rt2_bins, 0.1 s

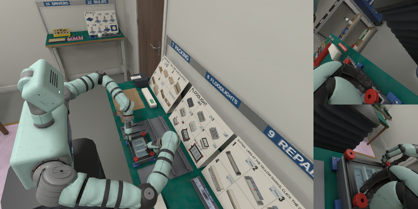R 477 -76 59, 0 0 -100, -67 75 0, 26, tips 12 20 104, 18 59 105, 3 59 105. L 381 77 59, 0 1 -100, 17 98 1, 29, tips 15 -18 104, 19 -59 105, 3 -61 105. Base. Camera 268 -572 920, 30 68 -67, 93 -38 4

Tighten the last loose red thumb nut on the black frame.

0 128 128 128 127 128 172 195 128 130 128 128 127 128 128 126 128 128 128 128 130 128 165 161 127 128 128 128 128 128 128 128 128 128 128 128
